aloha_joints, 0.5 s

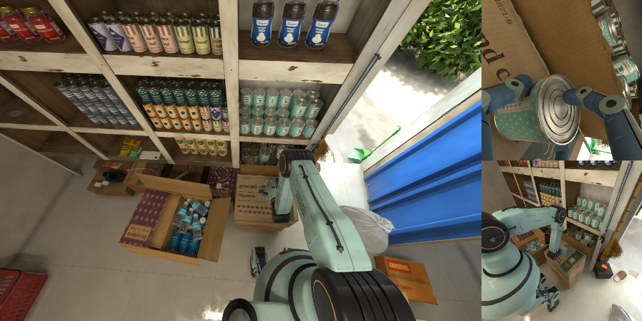R joints -5 93 104 -1 -86 59, 455 46 138, 88 9 -47, 32 -84 44, 55, tips 0 -46 146, 9 6 145, -43 26 147. Torso joints 288. Base. Camera 41 213 1079, 52 2 -85, 4 -100 0
[-0.080, 1.620, 1.813, -0.011, -1.496, 1.030, 0.39, 0.000, -0.046, 0.146, 0.009, 0.006, 0.145, -0.043, 0.026, 0.147, 0.288, 0.000, 0.000, 0.000]

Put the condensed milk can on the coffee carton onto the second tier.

[-0.081, 1.574, 1.874, -0.011, -1.511, 1.029, 0.28, 0.000, -0.020, 0.140, -0.015, -0.008, 0.127, -0.009, 0.005, 0.136, 0.288, 0.000, 0.000, 0.000]
